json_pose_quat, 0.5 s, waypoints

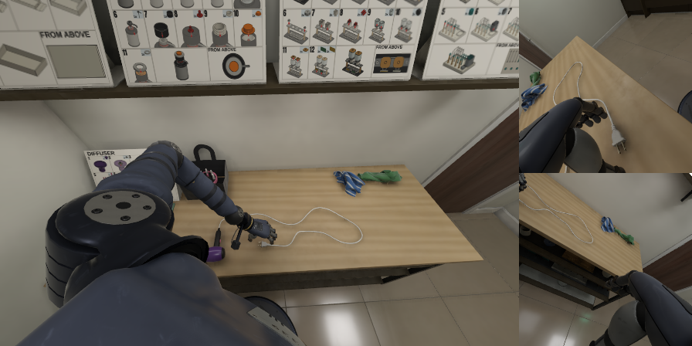R 314 -482 282, 0 0 -100, 87 50 0, 96, tips 15 -12 123, 21 106 124, 4 106 125, -13 107 122, -28 104 102. L 347 216 56, -1 0 -100, -55 84 0, 80, tips 15 1 124, 21 -94 126, 4 -95 125, -13 -95 121, -28 -96 107. Base. Head 37 49. Camera 113 47 846, 52 40 -75, 61 -80 0
{"right": {"position": [0.314, -0.482, 0.282], "rotation": [0.001, 0.500, 0.866, -0.001], "gripper": 0.096, "thumb": [0.015, -0.012, 0.123], "index": [0.021, 0.106, 0.124], "middle": [0.004, 0.106, 0.125], "ring": [-0.013, 0.107, 0.122], "little": [-0.028, 0.104, 0.102]}, "left": {"position": [0.347, 0.216, 0.056], "rotation": [0.005, 0.287, -0.958, 0.000], "gripper": 0.080, "thumb": [0.015, 0.001, 0.124], "index": [0.021, -0.094, 0.126], "middle": [0.004, -0.095, 0.125], "ring": [-0.013, -0.095, 0.121], "little": [-0.028, -0.096, 0.107]}, "base": [0.000, 0.000, 0.000], "head": [0.650, 0.851]}

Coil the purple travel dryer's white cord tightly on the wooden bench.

{"right": {"position": [0.313, -0.482, 0.282]}, "left": {"position": [0.339, 0.208, 0.036], "rotation": [0.033, 0.367, -0.930, 0.014], "thumb": [0.015, 0.000, 0.124]}}
